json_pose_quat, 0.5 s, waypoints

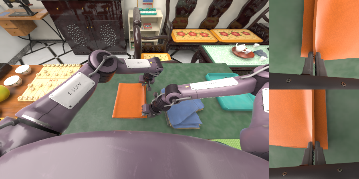R 316 -58 796, 1 36 -93, 0 -93 -36, 3. L 566 -56 795, 25 14 -96, -2 99 14, 4. Base. Head 2 58. Camera 125 1 1410, 53 2 -85, 4 -100 0
{"right": {"position": [0.316, -0.058, 0.796], "rotation": [0.183, -0.983, -0.001, -0.007], "gripper": 0.003}, "left": {"position": [0.566, -0.056, 0.795], "rotation": [0.125, -0.001, 0.990, 0.072], "gripper": 0.004}, "base": [0.000, 0.000, 0.000], "head": [0.037, 1.004]}

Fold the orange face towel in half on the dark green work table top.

{"right": {"position": [0.314, -0.078, 0.786], "rotation": [0.192, -0.981, -0.002, -0.010], "gripper": 0.005}, "left": {"position": [0.567, -0.076, 0.785], "rotation": [0.125, -0.001, 0.990, 0.065]}, "head": [0.038, 1.004]}
